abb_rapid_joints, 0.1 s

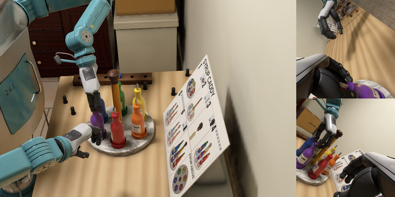R joints 78 71 -85 124 107 -25 -32, 422 -148 193, 16 38 -91, 38 83 41, 30, tips 15 24 124, 24 69 125, 6 69 125. L joints 100 44 -106 139 49 -54 51, 357 63 161, 6 2 -100, -55 83 -2, 16, tips 16 -30 124, 24 -61 125, 7 -61 125. Torso joints 325. Base. Camera 789 -874 1026, -20 74 -64, 97 23 -4
T_ROB_R: MoveAbsJ [78.3,71.4,-85.2,123.9,106.5,-25.4,-31.7], vmax, fine, tool0;
T_ROB_R: g_MoveTo 30.1;
T_ROB_R: Set_thumb [15.2,24.0,124.2];
T_ROB_R: Set_index [23.7,69.1,125.1];
T_ROB_R: Set_middle [6.0,69.1,125.2];
T_ROB_L: MoveAbsJ [99.8,43.7,-105.9,138.7,49.4,-54.0,51.2], vmax, fine, tool0;
T_ROB_L: g_MoveTo 15.9;
T_ROB_L: Set_thumb [15.5,-30.3,124.1];
T_ROB_L: Set_index [23.7,-61.0,125.1];
T_ROB_L: Set_middle [6.5,-61.4,125.1];
Set_torso [325.3];
Set_base [0.0,0.0,0.0];

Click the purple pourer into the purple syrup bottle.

T_ROB_R: MoveAbsJ [78.3,71.4,-85.2,123.8,106.6,-25.4,-31.8], vmax, fine, tool0;
T_ROB_R: Set_thumb [15.4,24.0,124.1];
T_ROB_R: Set_index [23.7,68.6,125.3];
T_ROB_R: Set_middle [6.0,68.5,125.3];
T_ROB_L: MoveAbsJ [99.0,43.7,-106.2,138.4,48.3,-53.8,51.3], vmax, fine, tool0;
T_ROB_L: g_MoveTo 0.9;
T_ROB_L: Set_thumb [16.5,-47.9,118.3];
T_ROB_L: Set_index [22.0,-52.3,122.3];
T_ROB_L: Set_middle [6.0,-52.3,121.1];
Set_base [0.1,0.0,0.0];
